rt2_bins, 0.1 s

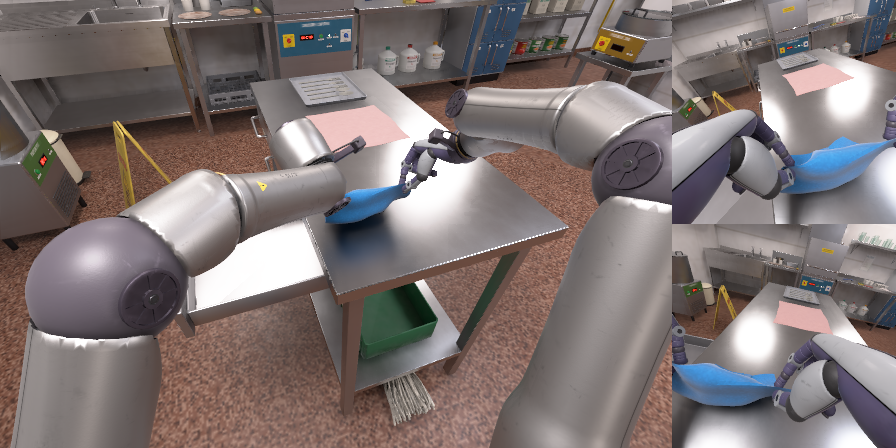R 558 -378 1002, 7 38 -92, 98 -21 -1, 0, tips 18 43 135, 23 59 135, 6 32 79, -11 28 71. L 572 -206 1001, -1 -37 -93, -100 -8 4, 0, tips 16 -40 135, 23 -56 136, 5 -32 79, -11 -28 70. Camera 48 -28 1449, 68 -24 -69, -34 -94 0

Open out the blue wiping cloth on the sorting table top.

0 120 128 140 126 127 131 255 128 128 128 128 128 128 128 128 128 128 128 128 120 130 140 131 127 126 255 128 128 128 128 128 128 128 128 128 128 128 128
